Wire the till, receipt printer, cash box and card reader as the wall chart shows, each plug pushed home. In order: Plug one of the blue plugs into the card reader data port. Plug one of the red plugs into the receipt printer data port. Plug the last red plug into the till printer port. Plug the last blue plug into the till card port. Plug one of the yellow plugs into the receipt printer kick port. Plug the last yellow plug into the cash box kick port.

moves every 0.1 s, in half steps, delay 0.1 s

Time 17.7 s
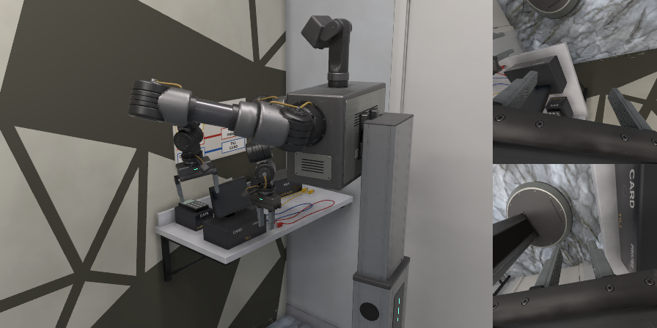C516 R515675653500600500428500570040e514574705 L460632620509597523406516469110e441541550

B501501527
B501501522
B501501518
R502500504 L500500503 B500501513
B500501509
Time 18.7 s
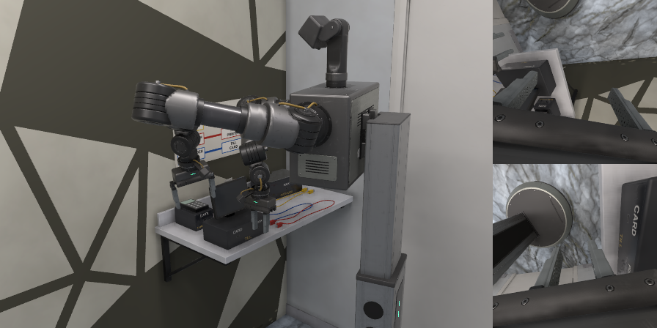C516 R512674649500600500423500564040e506574701 L459632610507597523409516461110e445541538

R529474579
R527478590500500500491
R519486602
R514494605500500500497
R511496606e562480600
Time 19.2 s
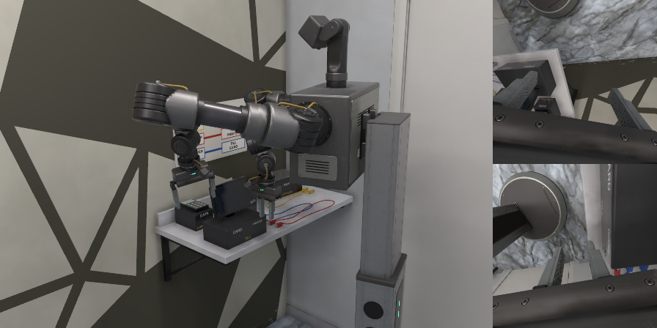C516 R518670672500600500423500564031e517568724 L459632611507597523409516461110e446541538

R511496603
R508498600496504505500
R505502597489508512496
R500508596480516523500
R498512599475520531500
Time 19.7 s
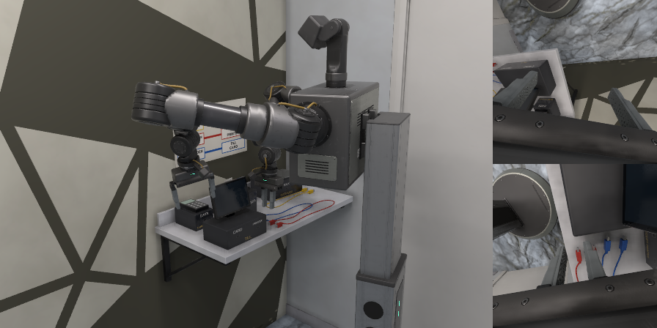C516 R520670697492599493426498568027e543567751 L458632610507597524409516461110e446541538

R489520600479516527500e679538594
R482526599487510518500e631534551
R471536584e574528525
R463540566e524524506
R462548544e490524494
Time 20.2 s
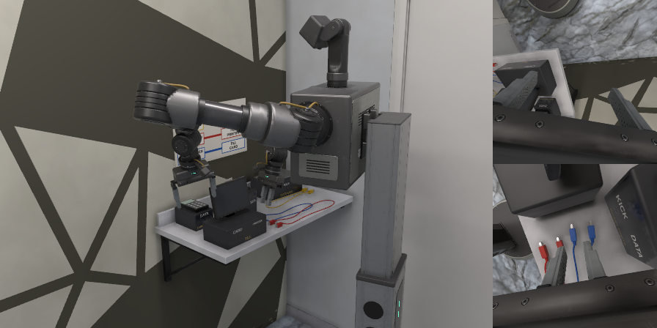C516 R516678720477596484433496574027e571575763 L459632611507597523409515461110e446541538

R468546525
R484532510
R495510503
hold
hold
